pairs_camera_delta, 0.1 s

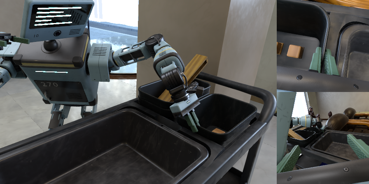R -493 -200 882, 96 20 -21, -26 28 -92, 110. L 220 137 842, 44 90 5, -73 39 -56, 9. Camera 1372, 3 -92 -40

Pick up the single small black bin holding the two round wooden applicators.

R: position x=+0 y=+0 z=+0 | L: position x=+1 y=-2 z=-1 rotation rx=+0.3 ry=+0.2 rz=-0.3 grip=-9
